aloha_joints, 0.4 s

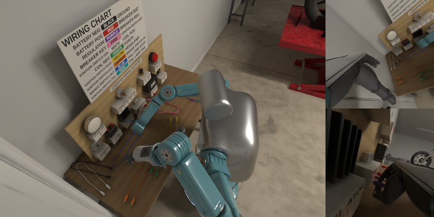R joints 97 -8 -126 54 -111 115 -7, 589 -172 855, 36 -49 -79, -29 -87 41, 1, tips 18 34 106, 19 55 109, 6 45 63. L joints 33 124 32 107 125 -92 32, 329 341 1283, 0 0 -100, -100 0 0, 96, tips 15 12 123, 21 -106 124, 4 -106 125. Torso joints 234. Base. Camera 171 576 1927, 20 -59 -78, -97 -25 -6
[0.582, 2.157, 0.558, 1.875, 2.182, -1.612, 0.558, 1.00, 0.015, 0.012, 0.123, 0.021, -0.106, 0.124, 0.004, -0.106, 0.125, 1.694, -0.134, -2.196, 0.945, -1.934, 2.002, -0.129, 0.01, 0.018, 0.034, 0.106, 0.019, 0.055, 0.109, 0.006, 0.045, 0.063, 0.234, 0.000, 0.000, 0.000]

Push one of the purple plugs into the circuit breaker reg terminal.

[0.579, 2.155, 0.556, 1.877, 2.180, -1.609, 0.559, 1.00, 0.015, 0.012, 0.123, 0.021, -0.106, 0.124, 0.004, -0.106, 0.125, 1.670, -0.135, -2.166, 0.899, -1.986, 2.004, -0.167, 0.00, 0.020, 0.050, 0.097, 0.022, 0.038, 0.097, 0.006, 0.045, 0.063, 0.234, 0.000, 0.000, 0.000]
